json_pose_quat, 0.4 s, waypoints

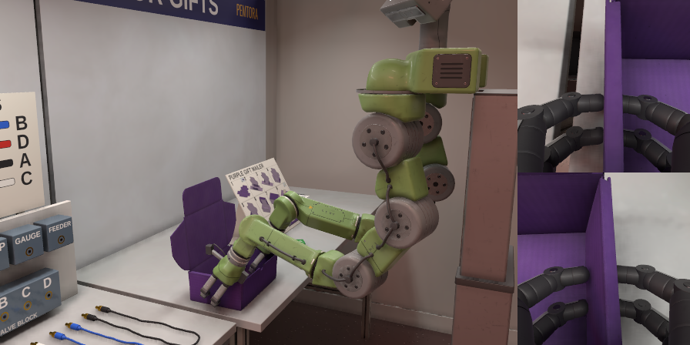R 560 -127 28, 53 -3 -85, 0 -100 3, 18, tips 19 -20 131, 18 14 131, -18 14 131, -18 -23 131. L 558 115 19, 52 1 -85, 1 -100 -1, 4, tips 18 14 129, 18 -6 130, -18 -6 130, -18 15 129. Base. Camera -128 1230 635, 43 -88 -20, -90 -44 0
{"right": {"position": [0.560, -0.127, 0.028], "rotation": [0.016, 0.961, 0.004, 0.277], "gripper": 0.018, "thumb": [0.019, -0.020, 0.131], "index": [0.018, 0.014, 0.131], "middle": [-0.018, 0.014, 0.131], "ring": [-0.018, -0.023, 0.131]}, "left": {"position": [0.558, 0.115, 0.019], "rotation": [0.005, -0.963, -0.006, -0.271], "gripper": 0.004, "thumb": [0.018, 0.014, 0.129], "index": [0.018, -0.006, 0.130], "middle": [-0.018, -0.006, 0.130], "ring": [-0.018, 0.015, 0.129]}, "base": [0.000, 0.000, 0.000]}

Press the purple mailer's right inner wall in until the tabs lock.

{"right": {"position": [0.560, -0.127, 0.027], "gripper": 0.000, "thumb": [0.019, -0.008, 0.124], "index": [0.018, -0.002, 0.121], "middle": [-0.018, 0.000, 0.121], "ring": [-0.018, -0.006, 0.123]}, "left": {"position": [0.557, 0.117, 0.015], "rotation": [0.005, -0.961, -0.005, -0.277], "gripper": 0.000, "thumb": [0.018, 0.003, 0.122], "index": [0.017, 0.015, 0.114], "middle": [-0.019, 0.013, 0.115], "ring": [-0.019, -0.003, 0.118]}}
